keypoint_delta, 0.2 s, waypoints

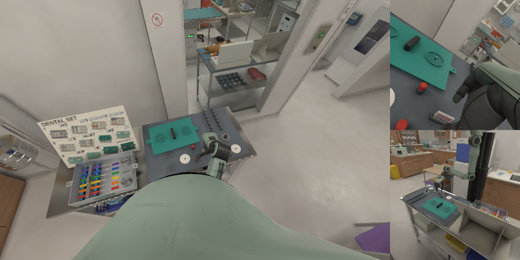R 66 769 410, -3 100 9, -15 -9 98, 27, tips 19 24 149, 20 88 150, 8 52 89, -14 48 80. Base. Camera 1699, 0 82 57, 100 0 0

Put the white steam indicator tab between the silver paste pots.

R499502500499499514503502486t500511500i500489500m500500500r500500499
